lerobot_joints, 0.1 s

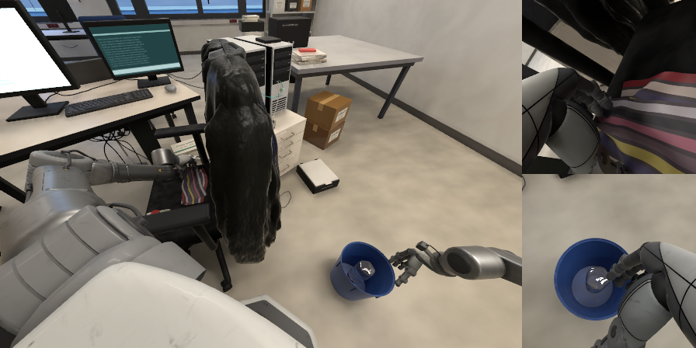R joints 63 62 -99 84 -90 35 -133, 540 -272 477, -44 27 -86, 88 -7 -47, 91, tips 10 -3 134, 25 105 136, 7 105 136, -11 105 132. L joints 5 79 -47 77 34 -15 52, 489 750 484, -1 18 -98, -98 -20 -3, 77, tips 11 -5 134, 25 -99 135, 6 -97 135, -12 -98 132. Torso joints 477. Camera 121 43 1177, 59 37 -72, 53 -85 0
{"right_j1.pos": 62.9, "right_j2.pos": 61.7, "right_j3.pos": -99.4, "right_j4.pos": 84.1, "right_j5.pos": -90.2, "right_j6.pos": 34.8, "right_j7.pos": -132.9, "right_grip.pos": 88, "right_thumb_x.pos": 9.9, "right_thumb_y.pos": -2.5, "right_thumb_z.pos": 134.0, "right_index_x.pos": 24.9, "right_index_y.pos": 104.8, "right_index_z.pos": 135.6, "right_middle_x.pos": 6.7, "right_middle_y.pos": 104.6, "right_middle_z.pos": 135.6, "right_ring_x.pos": -11.3, "right_ring_y.pos": 105.0, "right_ring_z.pos": 131.5, "left_j1.pos": 5.5, "left_j2.pos": 79.3, "left_j3.pos": -47.4, "left_j4.pos": 76.8, "left_j5.pos": 33.5, "left_j6.pos": -14.8, "left_j7.pos": 52.0, "left_grip.pos": 74, "left_thumb_x.pos": 11.1, "left_thumb_y.pos": -5.1, "left_thumb_z.pos": 134.1, "left_index_x.pos": 24.9, "left_index_y.pos": -98.9, "left_index_z.pos": 135.4, "left_middle_x.pos": 6.4, "left_middle_y.pos": -96.8, "left_middle_z.pos": 135.3, "left_ring_x.pos": -11.7, "left_ring_y.pos": -97.7, "left_ring_z.pos": 131.6, "t1.pos": 477.2}

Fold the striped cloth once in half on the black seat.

{"right_j1.pos": 62.9, "right_j2.pos": 61.7, "right_j3.pos": -99.4, "right_j4.pos": 84.2, "right_j5.pos": -90.2, "right_j6.pos": 34.9, "right_j7.pos": -132.9, "right_grip.pos": 88, "right_thumb_x.pos": 9.5, "right_thumb_y.pos": -2.5, "right_thumb_z.pos": 134.0, "right_index_x.pos": 25.3, "right_index_y.pos": 105.0, "right_index_z.pos": 135.6, "right_middle_x.pos": 6.7, "right_middle_y.pos": 104.5, "right_middle_z.pos": 135.6, "right_ring_x.pos": -11.3, "right_ring_y.pos": 104.7, "right_ring_z.pos": 131.4, "left_j1.pos": 7.9, "left_j2.pos": 80.2, "left_j3.pos": -51.4, "left_j4.pos": 76.4, "left_j5.pos": 36.6, "left_j6.pos": -12.0, "left_j7.pos": 48.7, "left_grip.pos": 81, "left_thumb_x.pos": 10.3, "left_thumb_y.pos": -2.3, "left_thumb_z.pos": 134.1, "left_index_x.pos": 27.4, "left_index_y.pos": -104.8, "left_index_z.pos": 134.8, "left_middle_x.pos": 6.4, "left_middle_y.pos": -99.9, "left_middle_z.pos": 135.3, "left_ring_x.pos": -11.7, "left_ring_y.pos": -100.4, "left_ring_z.pos": 131.6, "t1.pos": 477.0}
